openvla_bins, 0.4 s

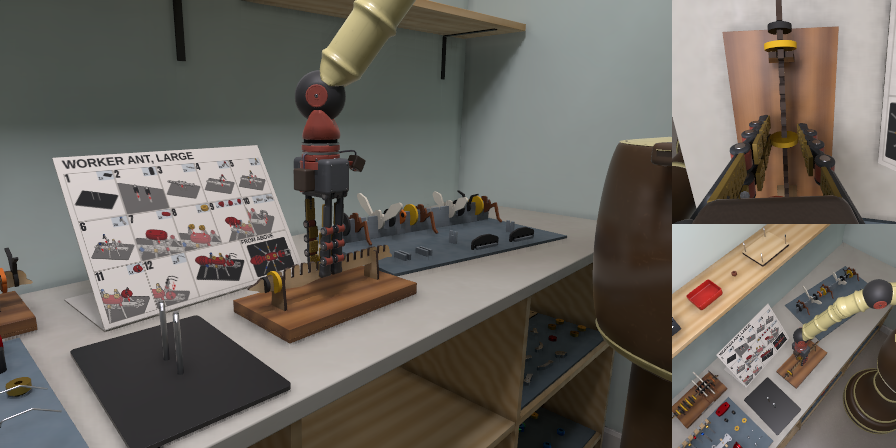R -25 64 848, 0 98 22, -67 -16 72, 34. Base. Camera 338, 0 -97 -23

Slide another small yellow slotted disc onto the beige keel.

128 133 129 128 128 128 58 128 128 128
